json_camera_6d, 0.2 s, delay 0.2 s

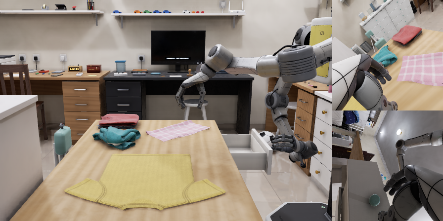R 517 172 1574, -100 4 3, -5 -47 -88, 45, tips 14 20 134, 25 81 135, 7 81 135, -11 82 131. L 105 -22 1355, 0 97 24, 98 4 -18, 49, tips 13 -18 134, 25 -83 136, 6 -84 135, -11 -84 131. Base. Camera 1222, 0 -97 -24
{"right": {"position": [0.517, 0.172, 1.574], "rotation": [0.019, 0.884, -0.468, -0.047, -0.467, -0.883], "gripper": 0.045, "thumb": [0.014, 0.020, 0.134], "index": [0.025, 0.081, 0.135], "middle": [0.007, 0.081, 0.135], "ring": [-0.011, 0.082, 0.131]}, "left": {"position": [0.105, -0.022, 1.355], "rotation": [0.182, -0.234, 0.955, 0.983, 0.044, -0.177], "gripper": 0.049, "thumb": [0.013, -0.018, 0.134], "index": [0.025, -0.083, 0.136], "middle": [0.006, -0.084, 0.135], "ring": [-0.011, -0.084, 0.131]}, "base": [0.000, 0.000, 0.000]}

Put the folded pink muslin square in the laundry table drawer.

{"right": {"position": [0.508, 0.125, 1.586], "rotation": [0.114, 0.767, -0.631, -0.158, -0.613, -0.774], "gripper": 0.045, "thumb": [0.014, 0.020, 0.134], "index": [0.025, 0.082, 0.135], "middle": [0.007, 0.081, 0.135], "ring": [-0.011, 0.082, 0.132]}, "left": {"position": [0.105, -0.022, 1.355], "rotation": [0.182, -0.233, 0.955, 0.983, 0.042, -0.177], "gripper": 0.049, "thumb": [0.014, -0.018, 0.134], "index": [0.025, -0.083, 0.136], "middle": [0.006, -0.084, 0.135], "ring": [-0.011, -0.083, 0.131]}, "base": [0.000, 0.000, 0.000]}
